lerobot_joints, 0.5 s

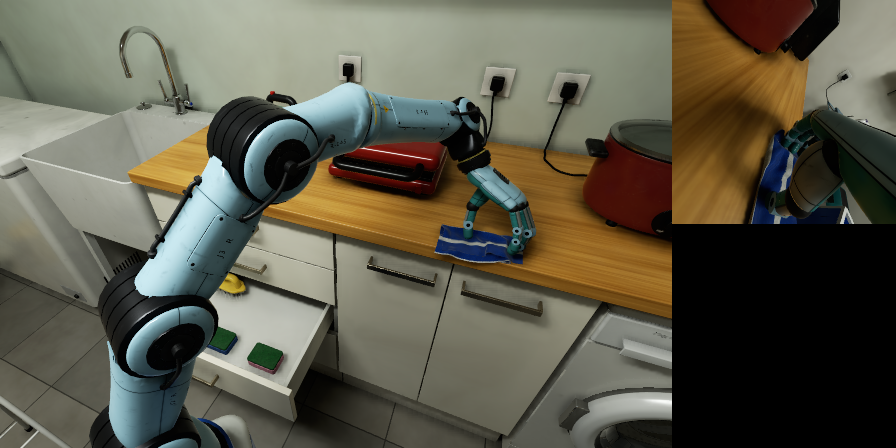R joints 72 23 15 69 -42 74 76, 345 -720 502, -17 17 -97, -77 -64 3, 72, tips 15 12 148, 24 103 149, 5 101 149, -15 99 145, -33 101 130. Camera -63 -197 1000, 73 -29 -62, -38 -92 -2
{"j1.pos": 71.9, "j2.pos": 22.5, "j3.pos": 14.8, "j4.pos": 69.2, "j5.pos": -42.3, "j6.pos": 74.4, "j7.pos": 75.8, "grip.pos": 63, "thumb_x.pos": 14.7, "thumb_y.pos": 11.5, "thumb_z.pos": 147.5, "index_x.pos": 23.8, "index_y.pos": 102.9, "index_z.pos": 149.3, "middle_x.pos": 4.6, "middle_y.pos": 100.6, "middle_z.pos": 148.9, "ring_x.pos": -15.1, "ring_y.pos": 99.4, "ring_z.pos": 144.8, "little_x.pos": -32.9, "little_y.pos": 100.8, "little_z.pos": 129.8}

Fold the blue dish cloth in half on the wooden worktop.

{"j1.pos": 70.8, "j2.pos": 27.2, "j3.pos": 13.4, "j4.pos": 64.3, "j5.pos": -41.8, "j6.pos": 76.3, "j7.pos": 75.3, "grip.pos": 56, "thumb_x.pos": 18.3, "thumb_y.pos": 16.8, "thumb_z.pos": 147.7, "index_x.pos": 24.7, "index_y.pos": 99.3, "index_z.pos": 149.2, "middle_x.pos": 4.7, "middle_y.pos": 97.2, "middle_z.pos": 148.9, "ring_x.pos": -15.1, "ring_y.pos": 93.9, "ring_z.pos": 144.8, "little_x.pos": -32.9, "little_y.pos": 95.7, "little_z.pos": 129.7}
